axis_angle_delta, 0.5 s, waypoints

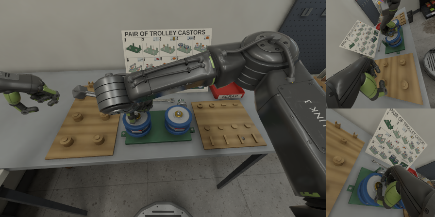R 408 94 108, 1 0 -100, 98 -20 1, 10, tips 17 29 106, 18 65 108, 6 43 74, -10 41 66, -22 39 59. L 388 370 167, 1 -1 -100, -56 83 -1, 13, tips 18 -27 106, 17 -67 107, 6 -44 75, -10 -40 66, -22 -39 59. Base. Head 0 48. Camera 100 4 489, 67 0 -74, 0 -100 0

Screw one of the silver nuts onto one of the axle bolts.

right position: 0.1 0.2 0.1; rotation: -0.01 0.01 1.00 60.9; gripper: 1.1; thumb: 0.0 -0.1 0.0; index: 0.0 0.0 0.0; middle: 0.0 0.0 -0.1; ring: 0.0 0.0 -0.1; little: 0.0 0.0 -0.1
left position: 0.0 0.0 0.0; rotation: 0.94 -0.35 -0.04 0.1; gripper: 1.2; thumb: 0.0 0.0 0.0; index: 0.0 -0.1 0.0; middle: 0.0 0.0 0.1; ring: 0.0 0.0 0.0; little: 0.0 0.0 0.0
base: 0.0 0.0 0.0
head: 0.2 -0.1
